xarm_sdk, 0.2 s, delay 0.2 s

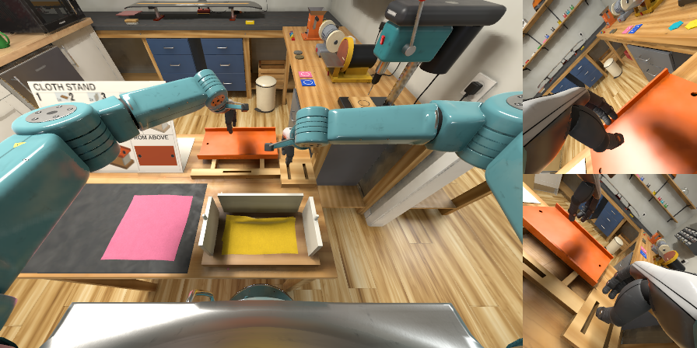R 528 -85 99, 0 1 -100, 100 1 0, 26, tips 15 26 124, 24 67 126, 6 68 125. L 678 114 100, 0 0 -100, -100 -1 0, 27, tips 15 -26 125, 24 -67 125, 7 -68 125. Base. Head 0 53. Camera 140 -1 517, 60 0 -80, 0 -100 0
right.set_servo_cartesian([527.6, -84.6, 99.5, 179.8, -0.4, 90.7])
right.set_gripper_position(232)
right.move_thumb(15.2, 26.2, 124.2)
right.move_index(23.6, 67.1, 125.7)
right.move_middle(6.1, 67.8, 124.9)
left.set_servo_cartesian([678.2, 113.9, 99.7, 179.9, -0.2, -89.4])
left.set_gripper_position(235)
left.move_thumb(14.9, -25.7, 124.5)
left.move_index(24.3, -67.0, 125.5)
left.move_middle(6.7, -67.5, 125.0)
base.move(0.0, 0.0, 0.0)
head.move(0.1, 53.1)

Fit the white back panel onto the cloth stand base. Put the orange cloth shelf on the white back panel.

right.set_servo_cartesian([528.6, -83.1, 99.1, 179.9, -0.3, 90.7])
right.set_gripper_position(235)
right.move_thumb(15.0, 26.1, 124.3)
right.move_index(24.4, 67.0, 125.0)
right.move_middle(6.1, 67.9, 124.9)
left.set_servo_cartesian([678.9, 114.9, 99.1, 179.9, -0.3, -89.4])
left.move_thumb(14.8, -25.2, 124.5)
left.move_index(24.3, -67.1, 125.4)
left.move_middle(6.7, -67.6, 125.0)
base.move(42.1, 51.9, 0.1)
